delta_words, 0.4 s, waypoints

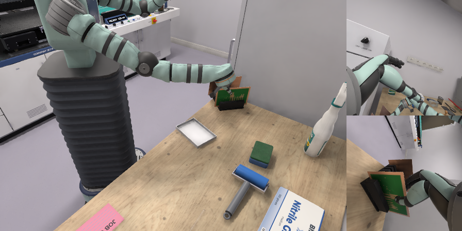R 252 539 870, 56 81 19, -24 -6 97, 24, tips 13 21 104, 18 58 105, 4 57 105. L 81 141 1120, -21 20 -96, -87 41 28, 81, tips 13 10 103, 18 -89 104, 3 -89 105. Camera 635, 0 62 79, 100 0 0

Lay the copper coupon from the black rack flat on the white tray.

R up 35 away 11 tipaway 0 open 1t500500500i500500500m500500500
